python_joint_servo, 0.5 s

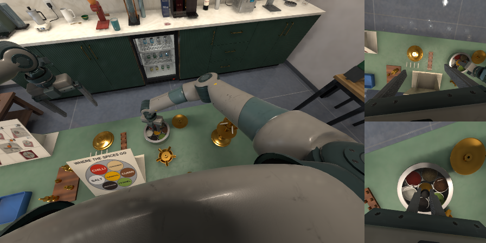R joints 67 -1 -112 72 -107 63 -75, 540 88 75, -1 0 -100, -41 -91 0, 27. L joints 84 63 -86 107 87 -90 59, 564 398 387, 0 0 -100, 27 -96 0, 128. Torso joints 897. Base. Head -12 60. Camera 122 -11 865, 49 -11 -87, -21 -98 0
right.servo_j([1.175, -0.016, -1.961, 1.250, -1.861, 1.101, -1.302])
right.gripper.move(0.027)
left.servo_j([1.474, 1.099, -1.503, 1.868, 1.519, -1.562, 1.037])
left.gripper.move(0.128)
torso.move(0.897)
base.move(0.000, 0.000, 0.000)
head.move(-0.211, 1.045)

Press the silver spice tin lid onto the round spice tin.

right.servo_j([1.157, -0.024, -1.967, 1.224, -1.868, 1.088, -1.311])
right.gripper.move(0.017)
left.servo_j([1.473, 1.099, -1.503, 1.867, 1.519, -1.562, 1.036])
